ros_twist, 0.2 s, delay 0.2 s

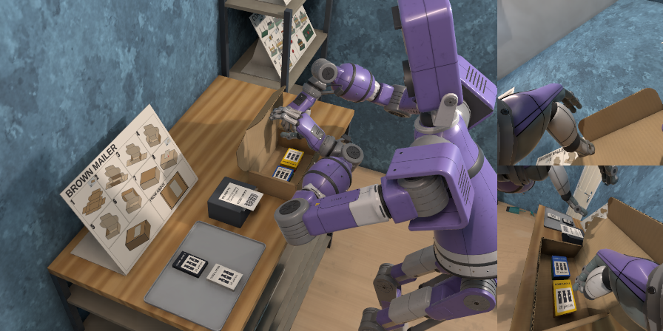R 489 -176 935, -4 9 -100, 55 84 5, 0, tips 15 55 118, 22 47 123, 5 52 124, -13 57 123. L 497 -35 1080, 95 -6 -29, -30 -9 -95, 71, tips 15 -4 124, 21 -90 125, 4 -90 125, -12 -90 121. Base. Camera 66 1130 2067, 30 -66 -68, -91 -41 0

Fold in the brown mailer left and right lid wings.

right_twist: {linear: {x: -0.001, y: -0.070, z: 0.042}, angular: {x: 0.28, y: 0.16, z: -0.41}}
right_gripper: {position: 0.068}
right_thumb: {thumb_x: -0.001, thumb_y: -0.021, thumb_z: -0.002}
right_index: {index_x: -0.005, index_y: 0.017, index_z: -0.004}
right_middle: {middle_x: -0.001, middle_y: 0.009, middle_z: -0.003}
right_ring: {ring_x: 0.003, ring_y: 0.008, ring_z: -0.001}
left_twist: {linear: {x: 0.002, y: 0.087, z: -0.019}, angular: {x: -0.38, y: 0.39, z: -0.16}}
left_gripper: {position: 0.071}
left_thumb: {thumb_x: 0.000, thumb_y: 0.000, thumb_z: 0.000}
left_index: {index_x: 0.000, index_y: 0.000, index_z: 0.000}
left_middle: {middle_x: 0.000, middle_y: 0.000, middle_z: 0.000}
left_ring: {ring_x: 0.000, ring_y: 0.000, ring_z: 0.000}
cmd_vel: {linear: {x: 0.000, y: 0.000}, angular: {z: 0.00}}
